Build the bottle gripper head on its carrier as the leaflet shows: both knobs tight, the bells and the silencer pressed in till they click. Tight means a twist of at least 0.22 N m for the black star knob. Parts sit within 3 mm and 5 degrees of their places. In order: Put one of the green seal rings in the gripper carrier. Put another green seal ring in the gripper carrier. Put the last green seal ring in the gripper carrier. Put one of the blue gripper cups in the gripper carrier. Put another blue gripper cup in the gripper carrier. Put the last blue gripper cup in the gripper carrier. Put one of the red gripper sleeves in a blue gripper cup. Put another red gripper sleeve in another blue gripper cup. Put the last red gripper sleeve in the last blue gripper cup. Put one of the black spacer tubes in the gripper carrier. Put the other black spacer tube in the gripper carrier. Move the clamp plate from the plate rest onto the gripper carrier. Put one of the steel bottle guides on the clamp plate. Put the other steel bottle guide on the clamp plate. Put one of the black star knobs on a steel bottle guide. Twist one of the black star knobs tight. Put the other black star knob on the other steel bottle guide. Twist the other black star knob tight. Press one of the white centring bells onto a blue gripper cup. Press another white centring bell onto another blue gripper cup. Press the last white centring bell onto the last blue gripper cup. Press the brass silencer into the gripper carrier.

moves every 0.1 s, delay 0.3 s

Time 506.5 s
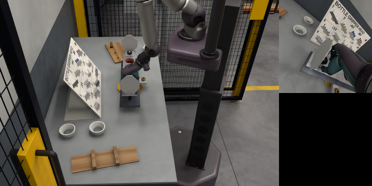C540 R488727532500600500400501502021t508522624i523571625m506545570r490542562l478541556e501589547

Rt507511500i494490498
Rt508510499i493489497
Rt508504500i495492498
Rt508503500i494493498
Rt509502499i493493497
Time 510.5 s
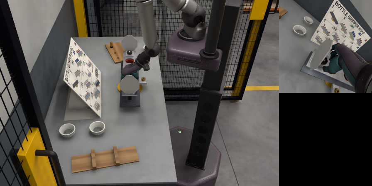C540 R488727532500600500400500503017t500524624i529568626m506545570r490542562l478541556e501589547

Rt509506500i493491498
Rt508504500
Rt509504500i494492498
R502500501t510504499i494493497
Rt511504499i492493497
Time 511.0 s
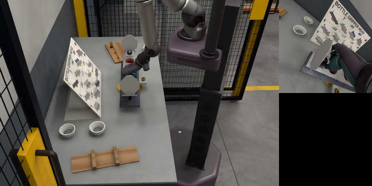C540 R488726532500600500400500503005t499533624i531562626m506545570r490542562l478541556e501589547

Rt512504499i492493497
Rt512505498i492492497
Rt511507498i493491497
Rt510508498i494490497
Rt505498500i496500500
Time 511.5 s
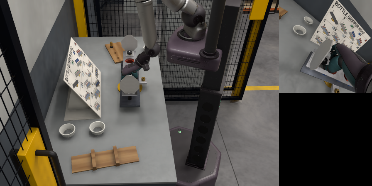C540 R488727532500600500400500503013t506528624i523566626m506545570r490542562l478541556e501590547

Rt503496500i498502500
Rt502494500i500504500
Rt498496500i503503500
Rt491499500i509500500
Rt484505500i514495500
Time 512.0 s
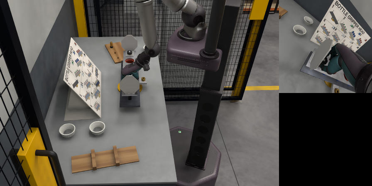C540 R488727532500600500400500502019t514523624i515570626m506545570r490542562l478541556e501590547

Rt484509500i515492500
Rt490509499i509492499
Rt499510500i501491499
Rt506510500i495490498
Rt509510499i493488497
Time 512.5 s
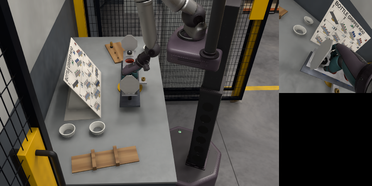C540 R488727532500600500400500502014t497526624i532566626m506545570r490542562l478541556e501590547

Rt509505500i494491498
Rt509503500i494492498
Rt509503500i493492497
Rt510503499i492492497
Rt511504498i491492496
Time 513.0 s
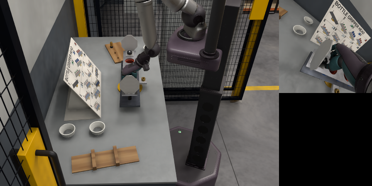C540 R488727532500600500400500503005t500534624i531563626m506545570r490542562l478541556e501590547

Rt512504498i492492497
Rt512506498i493491497
Rt510507498i494490497
Rt509508498
Rt504497500i497501500
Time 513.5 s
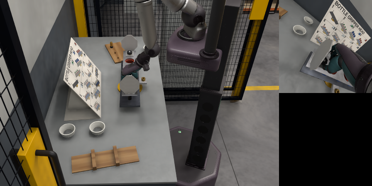C540 R488727532500600500400500503013t508528624i521567626m506545570r490542562l478541556e501590547

Rt502494500i499504500
Rt501494500i501504500
Rt494497500i506502500
Rt487502500i513497500
Rt483507500i516493500
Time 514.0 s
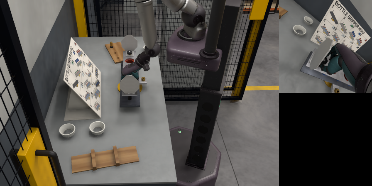C540 R488727532500600500400500503020t514523624i515570626m506545570r490542562l478541556e501590547

Rt487510500i512491500
Rt495510500i504491499
Rt504510499i497490498
Rt508510499i493489497
Rt509505500
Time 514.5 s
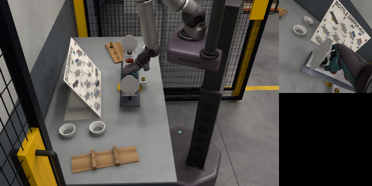C540 R488727532500600500400500503012t496528624i533565626m506545570r490542562l478541556e501590547

Ri494492498
Rt509503500i493492498
Rt509503499i492492497
Rt511503499i492492497
Rt511504498i492492496
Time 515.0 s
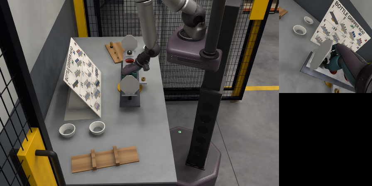C540 R488727532500600500400500502006t500533624i531563626m506545570r490542562l478541556e501590547

Rt511506498i492491497
Rt510507498i493491497
Rt508508498
Rt504498500i497500500
Rt502495500i499503500
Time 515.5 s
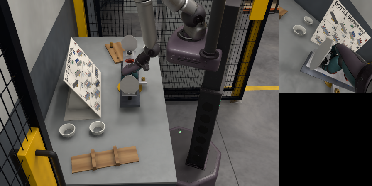C540 R488727532500600500400500503014t510527624i519568626m506545570r490542562l478541556e501590547

Rt501495500i499504500
Rt496496500i503502500
Rt489500500i510499500
Rt484505500i516494500
Rt485509499i515492499
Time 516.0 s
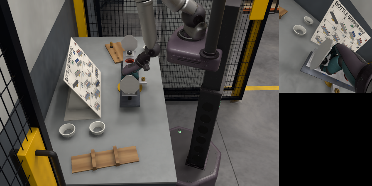C540 R488727532500600500400500502021t515522624i515571626m506545570r490542562l478541556e501590547

Rt492509499i507492499
Rt501510500i499491499
Rt507510500i494490498
Rt508510500i493489498
R502500501t507504500i494492498
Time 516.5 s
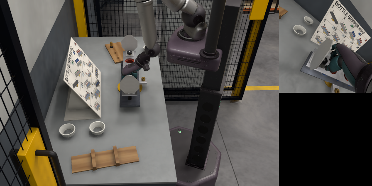C540 R488727532500600500400500503009t496530623i533563625m506545570r490542562l478541556e501590547

Rt508503500i494493498
Rt509503499i493493497
Rt510503499i493493497
Rt511504498i492493497
Rt511505498i492492497
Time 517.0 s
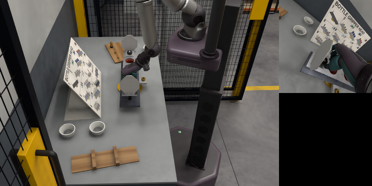C540 R488727532500600500400500502007t501532624i529563626m506545570r490542562l478541556e501590547

Rt511507498i493492497
Rt509508498i494491497
Rt508509498
Rt503497500i498502500
Rt501495500i500505500
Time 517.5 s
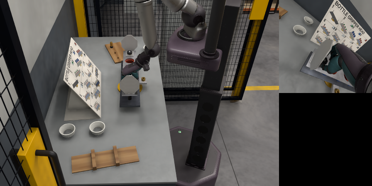C540 R488727532500600500400500502015t511526624i518567626m506545570r490542562l478541556e501590547

Rt498495500i502504500
Rt492498500i508501500
Rt485503500i513496500
Rt483508500i515492500
Rt488509500i510491500
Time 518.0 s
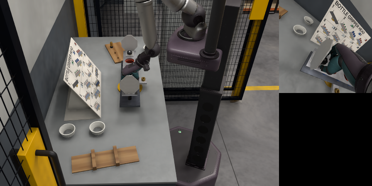C540 R488727532500600500400501503022t514521624i517572625m506545570r490542562l478541556e501590547

Rt498510499i503491499
Rt506511499i496490498
Rt509510499i493489497
Rt508504500i494492498
Rt508504500i494492498
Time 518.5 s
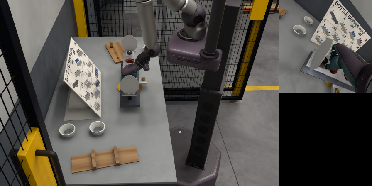C540 R488727532500600500400500503006t497532624i533562625m506545570r490542562l478541556e501590547

Rt509503500i494493498
Rt510503499i492493497
Rt511503499i491493497
Rt512505498i491493497
Rt512506498i493492497
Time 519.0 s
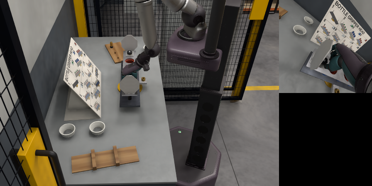C540 R488727532500600500400500502007t501532624i529563626m506545570r490542562l478541556e501590547

Rt511508498i494491497
Ri496490497
Rt504498500i497501500
Rt502495500i499504500
Rt500495500i500504500
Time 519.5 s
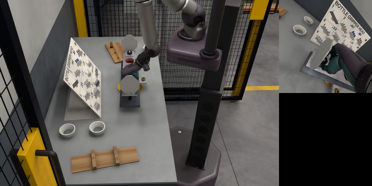C540 R488727532500600500400500503015t512526624i517567626m506545570r490542562l478541556e501590547

Rt495497500i505502500
Rt488501500i512498500
Rt484506500i516494500
Rt486509499i514492499
Rt494510499i506492499
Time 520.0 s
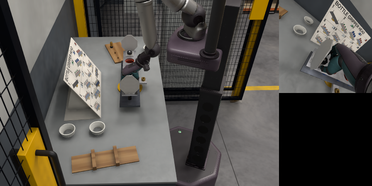C540 R488727532500600500400500502023t511521624i518571626m506545570r490542562l478541556e501590547

Rt502510500i498491499
Rt507511500i493489498
Rt509506500
Ri494492498
Rt509504499i494492497
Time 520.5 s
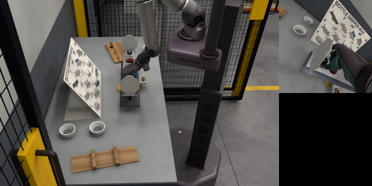C540 R488727532500600500400500503006t498533624i533562625m506545570r490542562l478541556e501590547

Rt510504499i493493497
Rt511504499i492493497
Rt512504499i492493497
Rt512505498i492492497
Rt511506498i493491497
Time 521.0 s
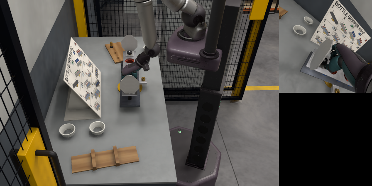C540 R488727532500600500400500502009t502531624i528564626m506545570r490542562l478541556e501590547

Rt510507498i494490498
Rt505498500i496500500
Rt503496500i498503500
Rt503494500i500504500
Rt499496500i503503500
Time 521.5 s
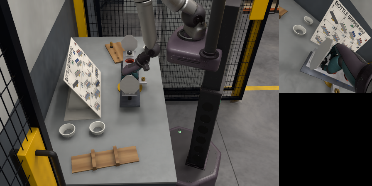C540 R488727533500600500400500503014t512527624i516567626m506545570r490542562l478541556e501590547

Rt491499500i509500500
Rt485504500i515496500
Rt484508500i515492500
Rt491509500i509491499
Rt499510500i500491499
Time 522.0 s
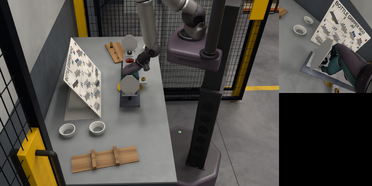C540 R488727532500600500400500502022t508521624i521571626m506545570r490542562l478541556e501590547

Rt506511500i495490498
Rt508510499i493489497
Rt508505500i494491498
Rt509504500i494492498
Rt509503499i493492497
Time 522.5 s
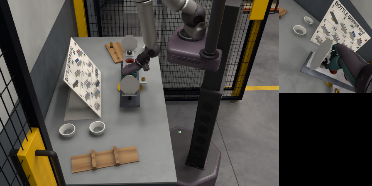C540 R488727532500600500400500503005t498533624i532562626m506545570r490542562l478541556e501590547

Rt511503499i492493497
Rt512503499i492493497
Rt513504499i492492497
Rt513505498i492492497
Rt513506498i494491497
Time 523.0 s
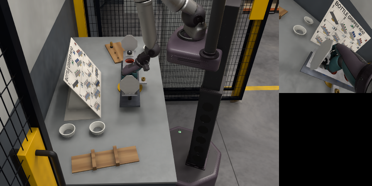C540 R488727532500600500400500502009t502531623i526565626m506545570r490542562l478541556e501590547

Ri496491497
Rt507505499i498493498
Rt507498500i499500499
Rt506493501i499505500
R502499499500500500500
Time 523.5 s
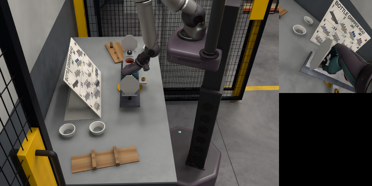C540 R488727533500600500400500502013t509527623i516567625m506545570r490542562l478541556e500590547

hold
hold
hold
hold
Ri500501500m500500502r500499501
Rr500500502l500500502
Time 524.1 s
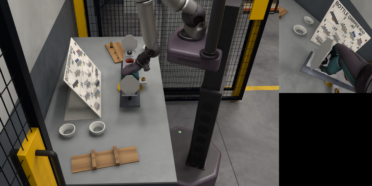C540 R488727532500600500400500502023t514520624i515572625m506544570r490542562l478541556e501590547

Rm500500502r500500502l501498504
R501499501500498500500t501497500i500504500m500500502r500500502
R501500501500494500500
R501500501500489500500r500499501
R501500501500486500500m500499501r500499501
R501499501500485500500m500499501
R501499501500484500500
R501499501500484500500
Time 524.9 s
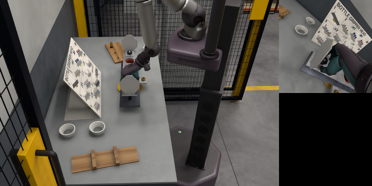C540 R488727532500600500400501496028t515518624i515576625m506544573r490541565l479539560e500590548

R501499501500485500500
R501499501500485500500
R501499501499485500500
R501500501499486500500
hold
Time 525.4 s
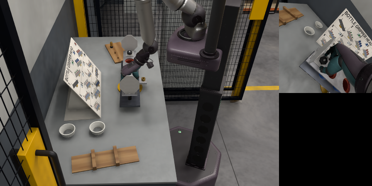C540 R488727532501600501403501474028t515518624i515576625m506543574r490540566l479539560e499589554

hold
hold
hold
R501499501t500505500i500495500
hold
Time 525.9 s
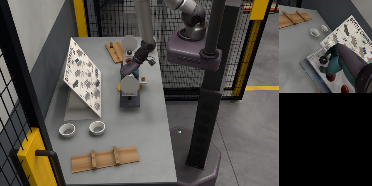C540 R488727533501600500409501458028t515518624i515576625m506543574r490540566l479539560e499589559

Ri500495500
Rt500503500i500495500
Rt500503500i500495500
Rt500503500i500495500
Rt500503500i500500499
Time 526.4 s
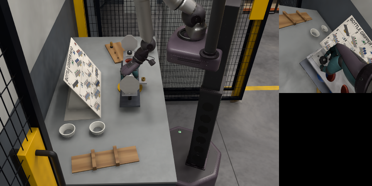C540 R488727533501600500409501458020t515522624i515571625m506543574r490540566l479539560e499589559

Rt500504500
Rt500507499i501489498l500500499
Rt501514497i503481496m500500497r500500497l500500497
Rt501514496i503480495
Rt501517495i502480494m500500497r500500497l501500497
Rt502521493i503478492m500500497r500500497l501500498
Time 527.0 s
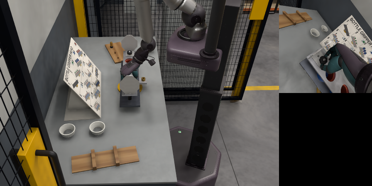C540 R488727533501600500409501458015t515526624i515568625m506543574r490540566l479539559e499589559

Rt502523492i504475491m500500497l500500498
Rt503525491i505473490m500500497r500500497l500500498
R502499500t503528490i505470488m500500497l500500498
Rt504531488i506467486m500500497r500501497l500501498
Rt503533486i504465483m500500497l500501498
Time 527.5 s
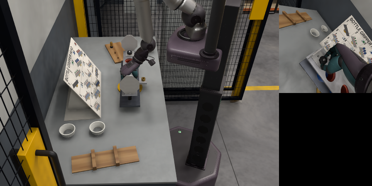C540 R488727533501600500409500458013t515527624i515566625m507543568r490540561l479539555e499589559

Rt504533486i504465484r500501498
Rm500501498r500501498l500501499
hold
Re499501507
Rt507533486m500501499r499502499l500501499e497504518
Re495506527
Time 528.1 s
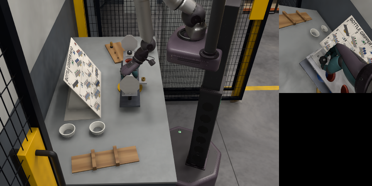C540 R488727533500600500409500458013t514528624i515566625m507544564r490542557l478541552e499590559

Re495508532
Re495508530
R502499500500502500500
R502499500500503500500
R502499499500504500500
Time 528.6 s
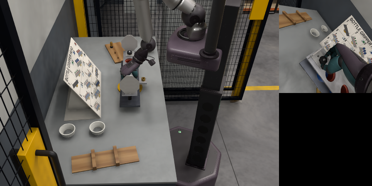C540 R488727533500600500409500458013t514528624i515566625m507545562r490543556l478542551e497591567

R502499499500504500500
R502499499500505500500
R502499500500505500500
R502499500500505500500
R502499500500505500500
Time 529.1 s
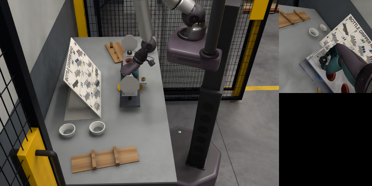C540 R488727533500600500407501462013t513528624i515566625m507545562r490543556l478542551e496592570

R502499500500505500500
R502499500500505500500
R502499500500505500500t510533486i507466485
R502499500500505500500
R502499500500505500500
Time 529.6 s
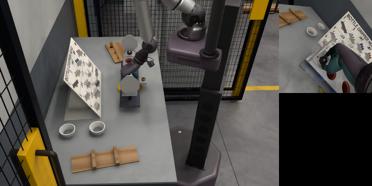C540 R488727533500600500405500469013t512528624i515566625m507545562r490543556l478542551e496593568

R501499500500504500500
R501499500500503500500
R501499500500503500500
Rt511534486
R502499499500502500500
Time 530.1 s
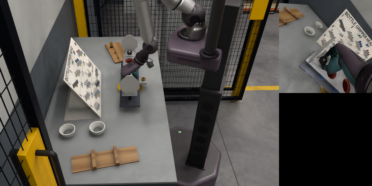C540 R488727533500600500403500475013t512528624i515566625m507545562r490543556l478542551e496593566

R502499499500502500500
R502499499500502500500
R502499499500502500500
R501499499500502500500
Rt512534485i507467485
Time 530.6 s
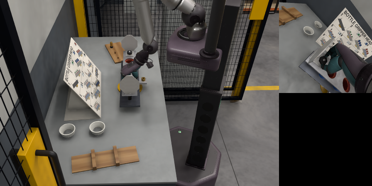C540 R488727533500600500403501477013t513528624i515565625m507545562r490543556l478542551e496593566

R501499499500502500500
Re500502502
R501499499499502500500
R501499499499502500500
hold
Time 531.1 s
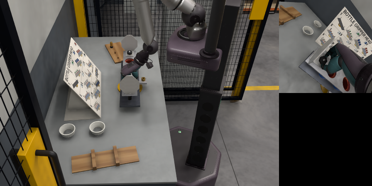C540 R488727533501600501402501479013t513528624i515565625m507545562r490543556l478542551e496593565

R501499498500502501500
R501499498500503501500
Rt512534485i506468486
R501499498500502500500
R501499498500502500500
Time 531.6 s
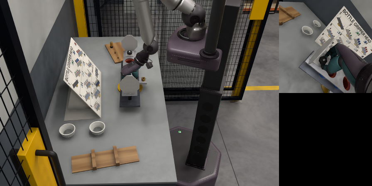C540 R488727533500600500402500481013t513527624i515565625m507545562r490543556l478542551e496593566

hold
R502499498499502500500
R502499498499502500500
hold
R502499498500503500500
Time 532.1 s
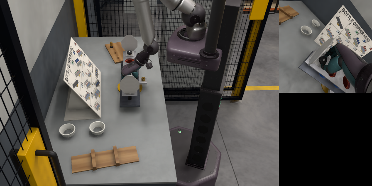C540 R488727533500600501401500484013t514528624i516565625m507545562r490543556l478542551e495594565

R502500498500503500500
R501500497500504500500
R501500497500505500500
R501500497500505500500t513534485
R501499497500505500500
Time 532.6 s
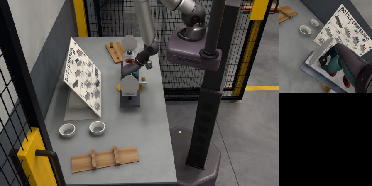C540 R488727533500600500401500487013t514528624i516566625m507545562r490543556l478542551e495594564

R501499498499505500500
hold
R501499497499503500500
R501499497500502500500
R501499497500502500500
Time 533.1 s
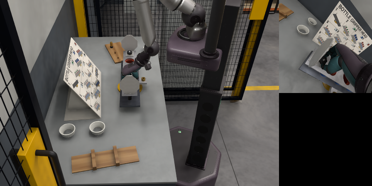C540 R488727533500600500400500493013t514528624i516566625m507545562r490543556l478542551e495594563

R501499497500502500500t514534485
hold
R501499497500502500500
hold
R501499497499502500500
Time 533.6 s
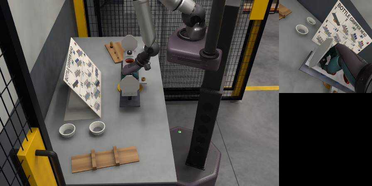C540 R488727533500600501400500496013t514528624i516566625m507545562r490543556l478542551e495594562

R501499497499502500500
R501499497499503500500t515535484
hold
R501499497500503501500e498503500
R501499496500504501500
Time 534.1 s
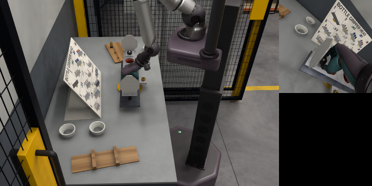C540 R488727533501600500400501498013t514528624i516566625m507545562r490543556l478542551e495594562

hold
hold
hold
R501499500500500500500
hold
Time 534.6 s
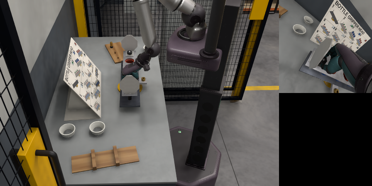C540 R488727533500600501400500502013t515528624i516566625m507545562r490543556l478542551e495595562

hold
hold
hold
R501499500500500500500
hold
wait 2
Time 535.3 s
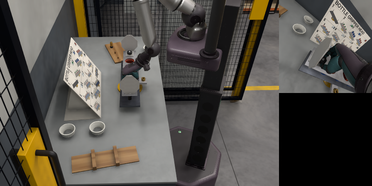C540 R488727534500600501400500501012t517528624i516565625m507545562r490543556l478542551e495595562

Rt510530488i505471488
Rt504514496i501486496
Rt500499500i501501500
Rt500498500i501503500
Rt501496500i501504500
Rt500490500i500510500m500499504r500499502l500499501
Rt499489500i500510500m500499506r500498506l501497503
